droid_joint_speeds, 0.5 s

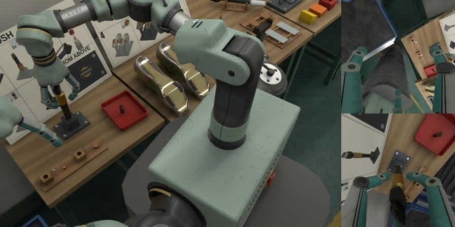R joints 106 9 -104 74 -103 101 49, 556 -15 143, 0 0 -100, -95 31 0, 42, tips 0 -29 146, 25 15 147, -25 14 147. L joints 119 46 -83 112 -111 137 8, 386 219 308, -1 -1 -100, 97 -23 0, 142, tips 0 82 147, 71 -41 147, -71 -41 146. Torso joints 337. Base. Camera -93 349 895, 36 -51 -78, -83 -56 -1

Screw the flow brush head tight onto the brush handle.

[0.05, -0.01, -0.09, 0.00, 0.11, -0.08, -1.86, 0.71, 0.000, 0.000, 0.000, 0.000, 0.000, 0.000, 0.000, 0.000, 0.000, 0.00, 0.00, 0.00, 0.00, 0.00, 0.00, 0.00, 0.00, 0.000, 0.000, 0.000, 0.000, 0.000, 0.000, 0.000, 0.000, 0.000, 0.000, 0.000, 0.000, 0.000]
